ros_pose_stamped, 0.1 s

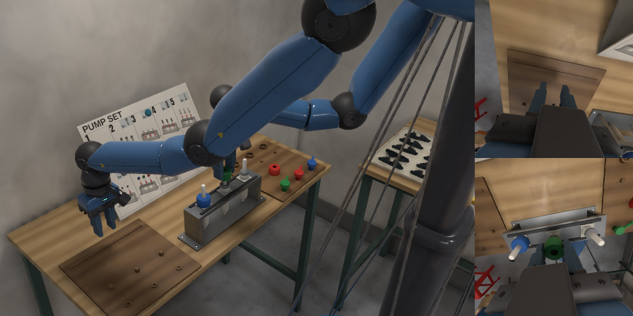R 433 82 974, 0 -1 -100, 0 -100 1, 38. L 573 394 887, 0 0 -100, 0 -100 0, 30. Base. Camera -261 859 1710, 53 -64 -55, -76 -65 2
right_pose: {position: {x: 0.4328, y: 0.0820, z: 0.9739}, orientation: {x: 1.000, y: -0.001, z: -0.001, w: 0.003}}
right_gripper: {position: 0.0376}
left_pose: {position: {x: 0.5732, y: 0.3944, z: 0.8874}, orientation: {x: 1.000, y: -0.002, z: 0.001, w: 0.001}}
left_gripper: {position: 0.0296}
base: {forward: 0.0000, left: 0.0000, turn_left: 0.000}

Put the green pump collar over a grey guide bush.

right_pose: {position: {x: 0.4320, y: 0.0820, z: 0.9685}, orientation: {x: 1.000, y: -0.001, z: -0.001, w: 0.002}}
right_gripper: {position: 0.0328}
left_pose: {position: {x: 0.5731, y: 0.3943, z: 0.8874}, orientation: {x: 1.000, y: -0.002, z: 0.001, w: 0.001}}
base: {forward: 0.0000, left: -0.0001, turn_left: 0.000}
